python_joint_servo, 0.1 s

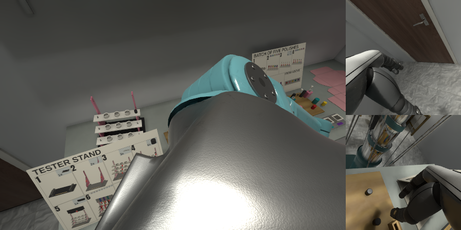R joints -54 24 34 110 80 -73 -106, 77 -394 108, 3 -5 -100, 31 95 -4, 14, tips 15 26 125, 16 67 126, 6 44 74. L joints 75 43 -36 119 61 -115 51, 443 235 552, 0 0 -100, -100 0 0, 96, tips 15 12 123, 21 -106 124, 4 -106 125. Torso joints 497. Base. Head -71 50. Camera 47 -73 750, 21 -61 -76, -95 -32 0
right.servo_j([-0.935, 0.420, 0.585, 1.912, 1.405, -1.275, -1.849])
right.gripper.move(0.014)
right.move_thumb(0.015, 0.026, 0.125)
right.move_index(0.016, 0.067, 0.126)
right.move_middle(0.006, 0.044, 0.074)
left.servo_j([1.302, 0.755, -0.620, 2.080, 1.068, -2.010, 0.891])
left.gripper.move(0.096)
left.move_thumb(0.015, 0.012, 0.123)
left.move_index(0.021, -0.106, 0.124)
left.move_middle(0.004, -0.106, 0.125)
torso.move(0.497)
base.move(0.000, 0.000, 0.000)
head.move(-1.240, 0.864)

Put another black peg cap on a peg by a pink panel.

right.servo_j([-0.933, 0.428, 0.483, 1.852, 1.376, -1.286, -1.982])
right.gripper.move(0.015)
right.move_thumb(0.016, 0.026, 0.125)
